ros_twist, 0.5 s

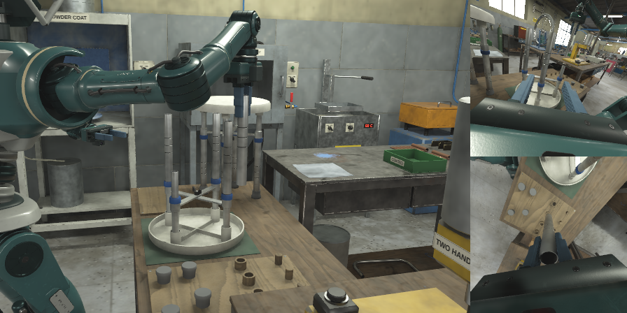R 369 -477 456, 0 -1 -100, 99 12 0, 27. L 458 143 292, 12 -99 0, -99 -12 0, 56. Base. Camera -476 -1082 607, 78 58 -25, 60 -80 2

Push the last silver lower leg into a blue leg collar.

right_twist: {linear: {x: 0.016, y: 0.205, z: 0.003}, angular: {x: 0.00, y: 0.00, z: 0.00}}
right_gripper: {position: 0.000}
left_twist: {linear: {x: 0.000, y: 0.000, z: 0.000}, angular: {x: 0.00, y: 0.00, z: 0.00}}
left_gripper: {position: 0.056}
cmd_vel: {linear: {x: 0.000, y: 0.000}, angular: {z: 0.000}}
